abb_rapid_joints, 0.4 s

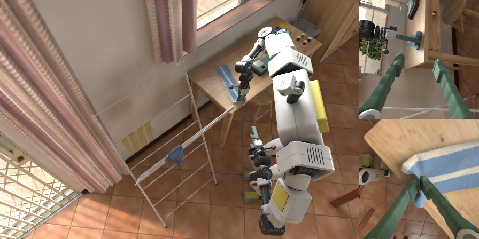R joints 57 78 -61 138 -75 -31 123, 268 -420 795, 0 0 -100, 34 -94 0, 3. L joints 41 39 -85 131 -2 -19 -69, 201 -85 882, 10 -96 -27, -12 26 -96, 61. Torso joints 439. Camera 554 772 2408, 8 -51 -85, -99 -10 -4
T_ROB_R: MoveAbsJ [57.0,77.9,-61.2,138.0,-75.4,-31.3,122.9], vmax, fine, tool0;
T_ROB_R: g_MoveTo 3.4;
T_ROB_L: MoveAbsJ [40.6,39.1,-85.0,130.9,-2.0,-18.8,-69.4], vmax, fine, tool0;
T_ROB_L: g_MoveTo 61.1;
Set_torso [438.5];

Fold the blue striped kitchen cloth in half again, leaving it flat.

T_ROB_R: MoveAbsJ [60.4,89.3,-55.4,135.7,-72.1,-15.3,113.3], vmax, fine, tool0;
T_ROB_R: g_MoveTo 1.4;
T_ROB_L: MoveAbsJ [40.6,39.1,-85.1,130.9,-2.0,-18.8,-69.4], vmax, fine, tool0;
